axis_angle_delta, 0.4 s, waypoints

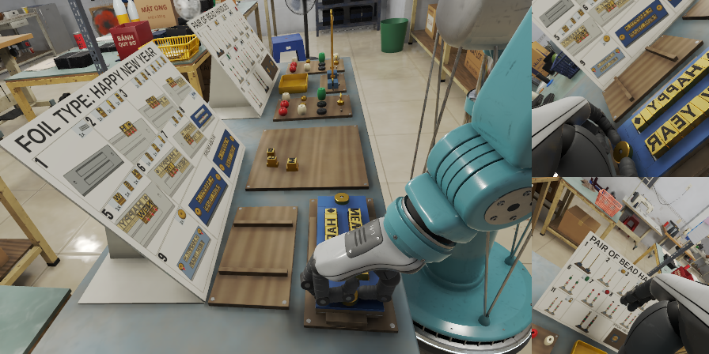R 464 -89 320, 0 0 -100, 100 0 0, 96, tips 15 -12 123, 21 106 124, 4 106 125. L 215 572 13, 0 0 -100, -96 -27 0, 12, tips 20 -28 106, 18 -65 108, 6 -44 71. Base. Camera 170 821 379, 38 -73 -56, -92 -38 -13

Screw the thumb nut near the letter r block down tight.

right position: 0.0 0.0 0.0
left position: 0.0 0.0 0.0; gripper: 0.0; thumb: -0.4 -0.6 -0.1; index: 0.2 0.7 -0.2; middle: 0.0 0.0 0.0
base: 0.0 0.0 0.0
